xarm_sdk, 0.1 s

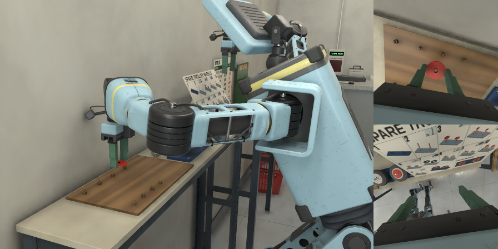R 365 -300 285, 0 0 -100, 0 -100 0, 110. L 507 342 61, 1 0 -100, 4 -100 0, 45. Base. Camera -41 1190 421, 36 -90 -24, -93 -38 2
right.set_servo_cartesian([365.4, -300.3, 285.0, 180.0, 0.0, 0.0])
right.set_gripper_position(850)
left.set_servo_cartesian([506.7, 342.3, 61.2, -179.9, -0.6, 2.2])
left.set_gripper_position(352)
base.move(0.0, 0.0, 0.0)

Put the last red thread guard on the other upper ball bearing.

right.set_servo_cartesian([365.4, -300.4, 284.9, 180.0, 0.0, 0.0])
left.set_servo_cartesian([493.7, 292.3, 68.2, -180.2, -0.2, -3.1])
left.set_gripper_position(275)
base.move(-0.2, 0.2, 0.0)
